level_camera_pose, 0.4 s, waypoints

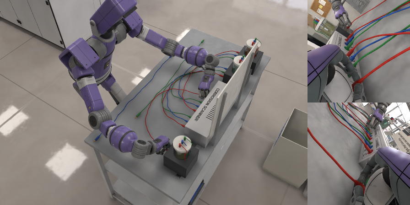R 22 1292 733, 39 92 -3, 55 -21 81, 0, tips 19 36 106, 19 57 107, 6 45 63, -10 43 56. L 258 1292 1078, 14 93 -33, 55 21 81, 0, tips 18 -36 106, 19 -57 108, 7 -45 63, -10 -43 55. Base. Camera 1331, -3 78 63, 100 3 0
R506823433539592497555479581000t500500500i500500500m500500500r500500500 L565823519514593467555521581000t500500500i500500500m500500500r500500500 B500500500

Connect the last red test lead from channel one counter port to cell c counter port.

R506822433542590494555479581000t502518490i505480483 L565822519518592465554521581001t502482490i505520483m500501501r500501501
